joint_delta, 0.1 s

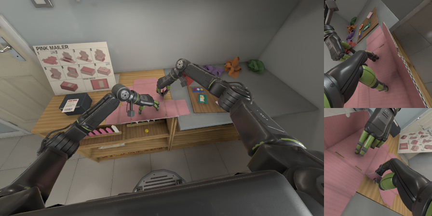R joints 71 21 -70 52 100 -68 -72, 603 -91 38, 13 0 -99, -2 100 -1, 0, tips 17 41 123, 23 54 124, 8 53 122, -10 43 56, -22 41 51. L joints 49 24 -54 92 64 -67 -32, 496 15 16, 14 1 -99, -18 98 -2, 92, tips 14 7 124, 24 -100 126, 6 -101 125, -10 -41 66, -21 -39 60. Torso joints 361. Base. Head -8 52. Camera 95 -9 543, 61 -9 -79, -14 -99 0

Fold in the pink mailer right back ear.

R501497500495501498499500t504521490i500498500m496486491r500500500l501500500 L498495491488489499500499t500500500i500500500m500500500r500500499l500500500 B500500500
